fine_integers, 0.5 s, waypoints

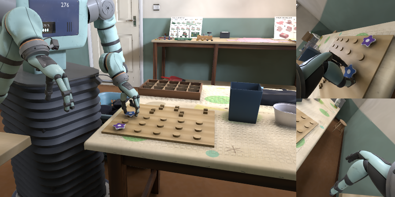R 419 -197 170, 0 0 -100, 100 0 0, 81, tips 13 -10 103, 18 89 104, 3 89 105. L 355 119 24, 0 0 -100, -99 -13 0, 23, tips 12 -15 104, 13 -63 105, 6 -37 57. Base. Camera 936 -476 364, -61 73 -32, 77 64 0
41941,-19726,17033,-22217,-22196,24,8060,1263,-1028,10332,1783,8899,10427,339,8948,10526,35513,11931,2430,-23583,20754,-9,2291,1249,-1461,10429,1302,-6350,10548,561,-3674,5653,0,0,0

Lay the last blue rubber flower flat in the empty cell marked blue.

41946,-19727,17031,-22224,-22202,18,8060,1259,-1023,10334,1785,8896,10429,337,8945,10527,35536,12572,4376,-23583,20753,-7,794,1285,-2308,10322,1402,-5449,10448,562,-3778,5268,13,7,0
